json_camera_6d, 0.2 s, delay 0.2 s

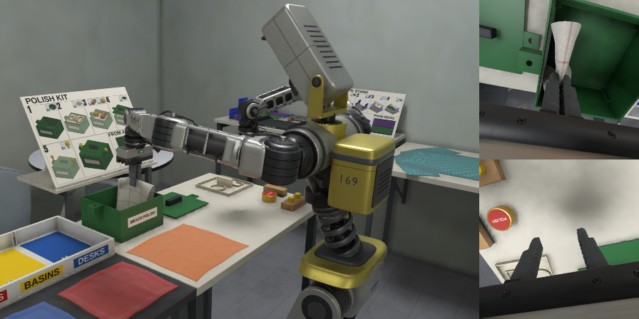R 23 35 1576, -5 96 26, -57 19 -80, 50. L -334 72 1453, -8 95 30, -57 20 -80, 3. Base. Camera 610, 4 -96 -27
{"right": {"position": [0.023, 0.035, 1.576], "rotation": [0.822, 0.188, -0.537, -0.567, 0.193, -0.801], "gripper": 0.050}, "left": {"position": [-0.334, 0.072, 1.453], "rotation": [0.820, 0.235, -0.522, -0.566, 0.205, -0.798], "gripper": 0.003}, "base": [0.000, 0.000, 0.000]}

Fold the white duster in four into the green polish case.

{"right": {"position": [0.023, 0.035, 1.576], "rotation": [0.822, 0.188, -0.537, -0.567, 0.193, -0.801], "gripper": 0.050}, "left": {"position": [-0.333, 0.084, 1.458], "rotation": [0.824, 0.234, -0.516, -0.561, 0.206, -0.802], "gripper": 0.000}, "base": [0.000, 0.000, 0.000]}
